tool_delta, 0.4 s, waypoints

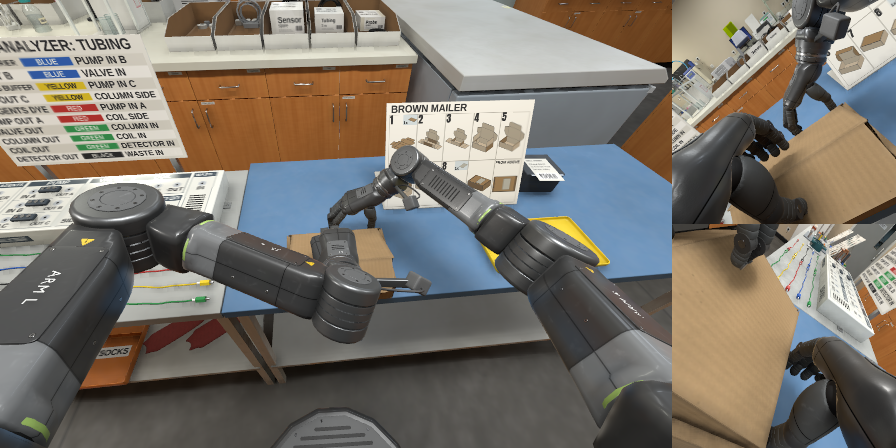R 42 539 465, -10 99 -7, -99 -11 -6, 72, tips 15 3 125, 21 90 125, 4 91 125, -12 91 121, -27 92 108. L 12 454 312, -3 95 32, 9 32 -94, 59, tips 14 -8 125, 21 -82 126, 4 -82 125, -13 -83 121, -28 -85 110. Base. Head -3 46. Camera 1396, 0 74 67, 100 0 0

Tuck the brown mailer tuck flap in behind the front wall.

R500500500500500500501t500500500i500500500m500500500r500500500l500500500 L501498509512500500499t501498500i500500500m500500500r500500500l500501500 E499500
